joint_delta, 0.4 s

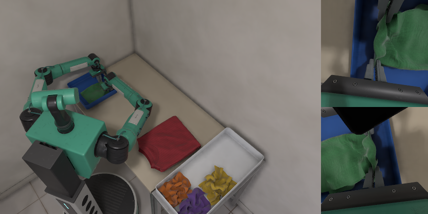R joints 70 -1 -83 63 -113 61 4, 678 180 37, 21 38 -90, 87 -49 0, 4. L joints 80 33 -93 63 -91 79 90, 735 277 39, -3 -5 -100, -87 50 0, 6. Torso joints 645. Base. Camera -445 -671 1543, 58 22 -79, 35 -94 0

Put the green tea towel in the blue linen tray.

R499500500495500498496498 L498493500489499498496502 B500500500
